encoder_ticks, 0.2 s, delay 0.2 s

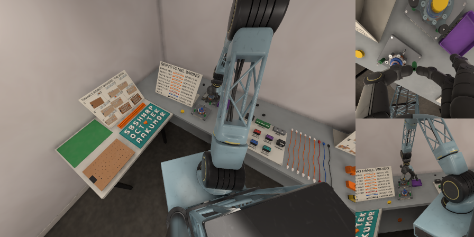R joints 19 33 -7 114 7 32 72, 601 -246 123, 0 0 -100, -23 -97 0, 6, tips 0 -17 158, 30 95 176, 0 13 160, -30 95 176. Torso joints 502. Base. Camera 9 186 872, 54 -13 -83, -24 -97 0
2261,2429,1967,3349,2131,2417,2872,6,0,-17,158,30,95,176,0,13,160,-30,95,176,502,0,0,2048

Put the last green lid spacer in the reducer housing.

2216,2458,1962,3324,2146,2410,2929,0,0,-10,154,30,95,176,0,3,155,-30,95,176,502,0,0,2048
